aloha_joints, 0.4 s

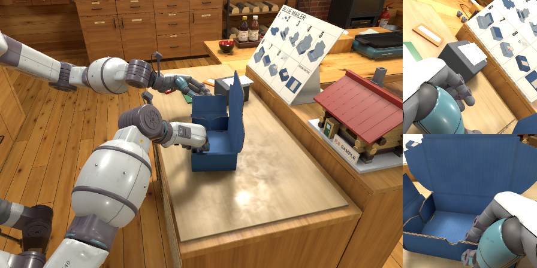R joints 65 40 -48 123 24 -72 89, 699 -40 830, 16 52 -84, 96 -28 0, 0, tips 21 48 152, 30 65 154, 6 66 154. L joints 58 44 -38 119 7 -64 138, 797 173 881, 67 -62 -41, -58 -78 23, 44, tips 21 -26 153, 30 -90 154, 6 -90 154. Torso joints 384. Base. Camera 538 -760 1388, 21 79 -57, 96 -26 -1
[1.012, 0.771, -0.672, 2.072, 0.120, -1.115, 2.407, 0.37, 0.021, -0.026, 0.153, 0.030, -0.090, 0.154, 0.006, -0.090, 0.154, 1.138, 0.696, -0.842, 2.140, 0.411, -1.256, 1.548, 0.00, 0.021, 0.048, 0.152, 0.030, 0.065, 0.154, 0.006, 0.066, 0.154, 0.384, 0.000, 0.000, 0.000]

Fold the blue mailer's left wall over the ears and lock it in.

[1.045, 0.767, -0.688, 2.075, 0.159, -1.157, 2.401, 0.37, 0.022, -0.026, 0.152, 0.030, -0.090, 0.154, 0.006, -0.090, 0.154, 1.135, 0.695, -0.844, 2.137, 0.411, -1.253, 1.548, 0.00, 0.024, 0.073, 0.142, 0.029, 0.049, 0.147, 0.007, 0.057, 0.149, 0.384, 0.000, 0.000, 0.000]
